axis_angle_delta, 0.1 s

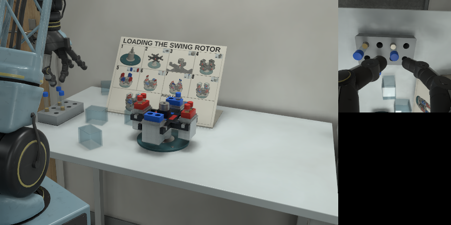R 491 488 139, 5 2 -100, 94 34 6, 25, tips 0 -26 176, 30 125 157, 0 23 178, -30 125 157. Base. Camera -213 -663 514, 70 61 -36, 67 -74 3

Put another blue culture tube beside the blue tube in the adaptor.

position: 0.0 0.0 -0.3; thumb: 0.0 0.0 0.0; index: 0.0 0.0 0.0; middle: 0.0 0.0 0.0; ring: 0.0 0.0 0.0
base: 0.0 0.0 0.0
